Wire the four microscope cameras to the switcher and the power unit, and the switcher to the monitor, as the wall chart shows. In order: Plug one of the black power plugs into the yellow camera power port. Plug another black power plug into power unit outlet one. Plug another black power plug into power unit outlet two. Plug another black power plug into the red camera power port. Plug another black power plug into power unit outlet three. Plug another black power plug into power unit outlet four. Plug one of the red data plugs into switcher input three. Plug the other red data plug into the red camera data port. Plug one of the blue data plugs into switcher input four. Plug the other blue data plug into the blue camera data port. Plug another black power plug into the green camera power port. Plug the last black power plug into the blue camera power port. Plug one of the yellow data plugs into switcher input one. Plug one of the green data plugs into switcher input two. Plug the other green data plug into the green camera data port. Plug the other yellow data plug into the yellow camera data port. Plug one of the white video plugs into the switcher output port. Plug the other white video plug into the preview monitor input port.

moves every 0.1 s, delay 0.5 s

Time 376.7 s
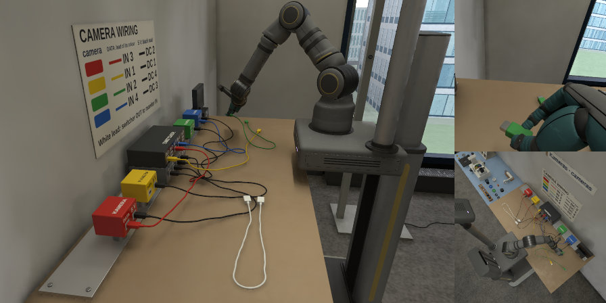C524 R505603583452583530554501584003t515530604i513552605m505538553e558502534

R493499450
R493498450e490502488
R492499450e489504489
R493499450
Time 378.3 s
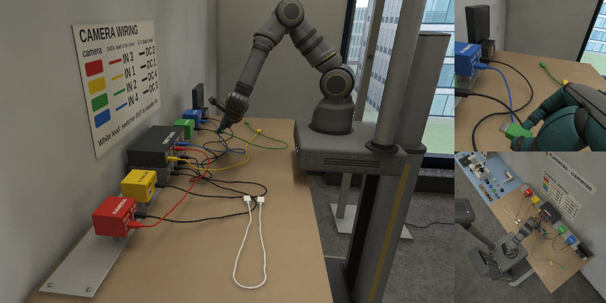C524 R496600521449583524545501589004t514528604i513552605m505538552e546503515

R491498451499491500500
R489498452500490500500
R487498453500489500500
R486499453500488500500
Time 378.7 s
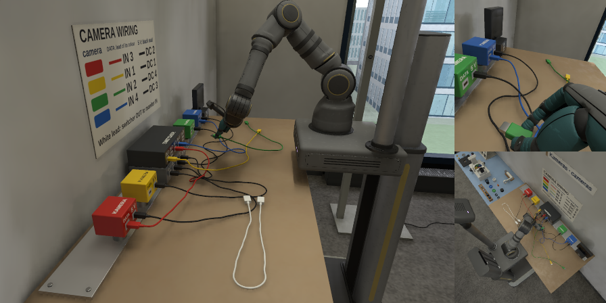C524 R493599506448583521539501592004t514528604i513552605m505538552e543506509

R486499457500488500500
R488499462500489501500
R490499470499492501500
R493499478499494501500
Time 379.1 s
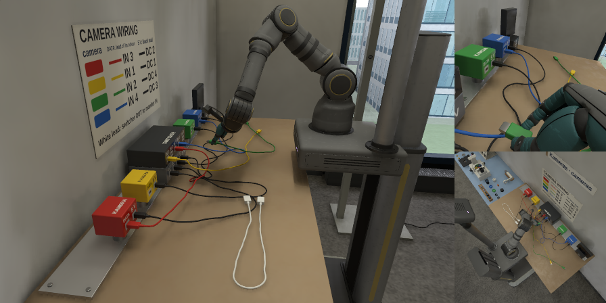C524 R491598493447583517532501595004t514528604i513552605m505538552e540508505

R496500487t502511497
R498500494
hold
hold
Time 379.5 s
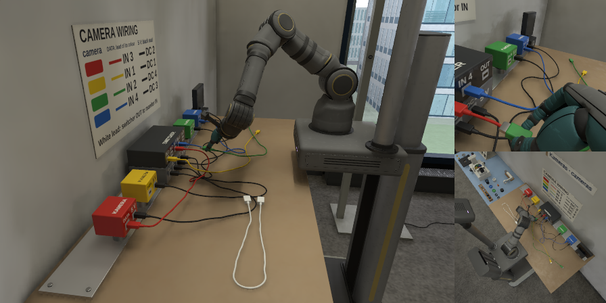C524 R486598477445583510520501598004t514528604i513552605m505538552e537513497

hold
hold
hold
R500499502
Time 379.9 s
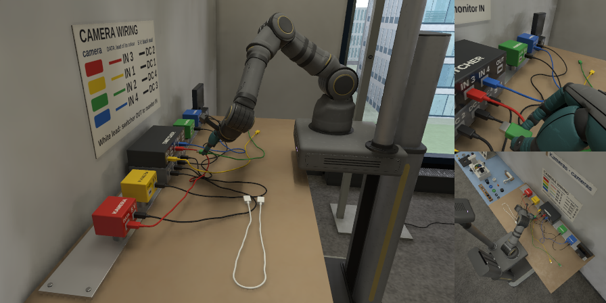C524 R484598473444583508516501599004t514528605i513552605m505538552e537514496

hold
hold
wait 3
R496501502500499499500
R490502504501498498500
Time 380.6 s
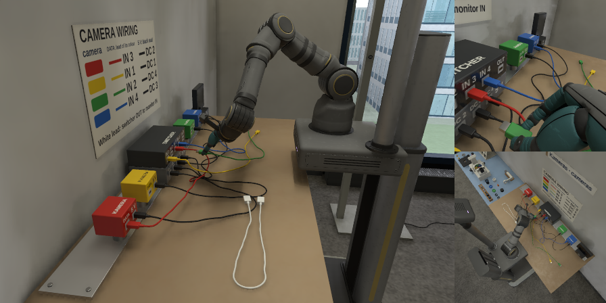C524 R484598473444583507516502599004t514528605i513552605m505538552e537513496

R481504506501497497500
R474505507501496496500
R469506508501495496500
R467506508501495496500
R468505507500496497500
R471504506
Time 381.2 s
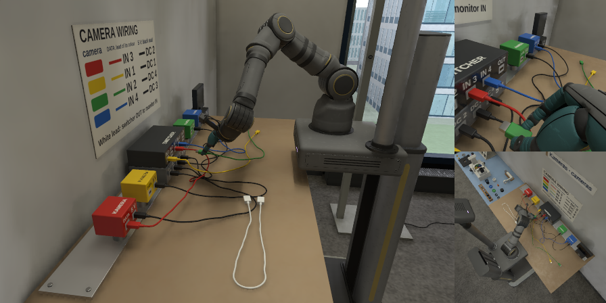C524 R483598473445583507515501599004t514528605i513552605m505538552e536514496

R477502505
R484501504
R491500502500499500500
hold
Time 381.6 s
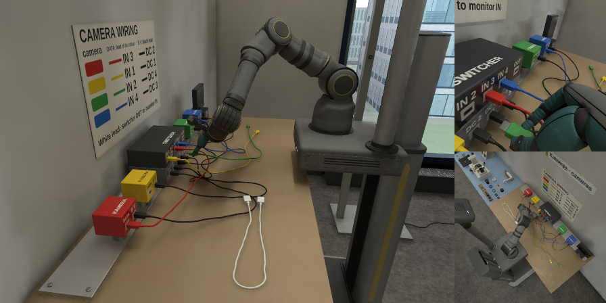C524 R474600475449586506510499599004t514528605i513552605m505538552e534518497

hold
hold
hold
R499498501499501500500
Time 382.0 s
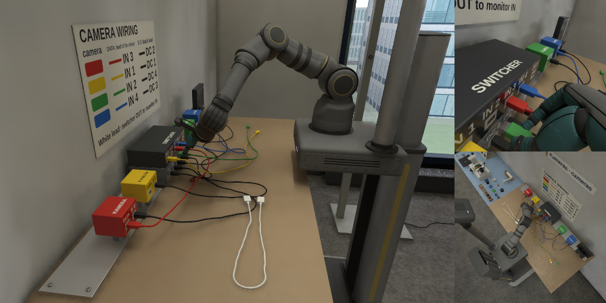C524 R467601476450586505509499600004t514528605i513552605m505538552e533520497

R498498501498501500500
R497498500
R497498500498501500500
R497499500
R496499501
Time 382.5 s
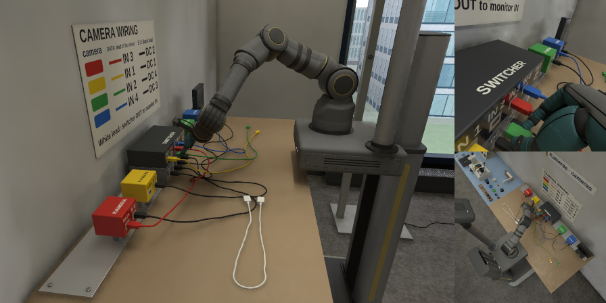C524 R466601477450586505508499600004t514528605i513552605m505538552e532521497

R496499501
R496499501
R496499501
hold
